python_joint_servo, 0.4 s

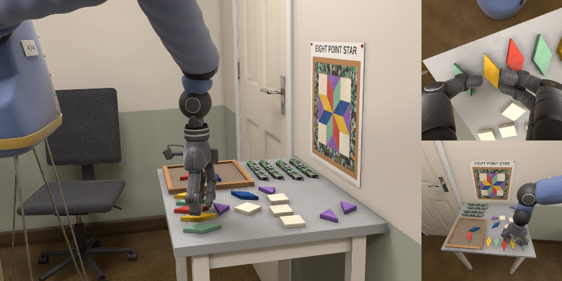R joints 100 44 -122 127 -66 -9 95, 570 -229 28, 0 0 -100, 29 96 0, 32, tips 0 -28 158, 15 26 160, -15 27 161. Torso joints 705. Base. Camera 536 -1298 446, 6 97 -22, 100 -7 -4
arm.servo_j([1.754, 0.775, -2.131, 2.212, -1.146, -0.150, 1.659])
arm.gripper.move(0.032)
arm.move_thumb(0.000, -0.028, 0.158)
arm.move_index(0.015, 0.026, 0.160)
arm.move_middle(-0.015, 0.027, 0.161)
torso.move(0.705)
base.move(0.000, 0.000, 0.000)

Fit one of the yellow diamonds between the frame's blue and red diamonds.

arm.servo_j([1.727, 0.772, -2.142, 2.197, -1.128, -0.178, 1.645])
torso.move(0.707)
